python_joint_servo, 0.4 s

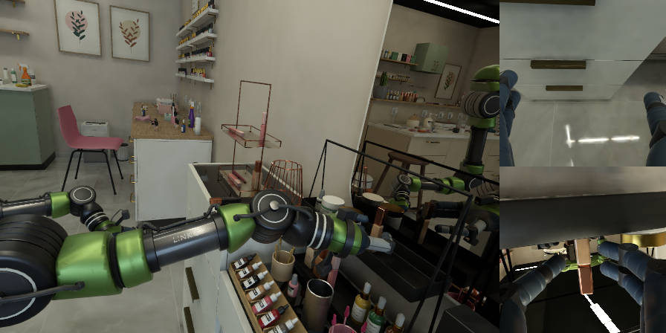R joints 0 41 61 -52 -34 -46, 931 -232 972, 95 25 -20, -25 97 1, 35, tips 0 -27 145, 12 25 147, -12 25 146. L joints 19 -17 105 58 -73 37, 502 226 674, 76 -5 -65, -8 -100 -2, 126, tips 0 75 145, 12 -74 147, -12 -74 147. Torso joints 495. Camera 503 -580 1231, 38 88 -30, 93 -36 11
right.servo_j([-0.003, 0.724, 1.063, -0.908, -0.587, -0.799])
right.gripper.move(0.035)
right.move_thumb(0.000, -0.027, 0.145)
right.move_index(0.012, 0.025, 0.147)
right.move_middle(-0.012, 0.025, 0.146)
left.servo_j([0.325, -0.289, 1.838, 1.016, -1.270, 0.643])
left.gripper.move(0.126)
left.move_thumb(0.000, 0.075, 0.145)
left.move_index(0.012, -0.074, 0.147)
left.move_middle(-0.012, -0.074, 0.147)
torso.move(0.495)

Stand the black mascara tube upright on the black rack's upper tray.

right.servo_j([0.004, 0.666, 1.177, -0.836, -0.617, -0.883])
right.gripper.move(0.036)
right.move_index(0.012, 0.026, 0.146)
right.move_middle(-0.012, 0.026, 0.146)
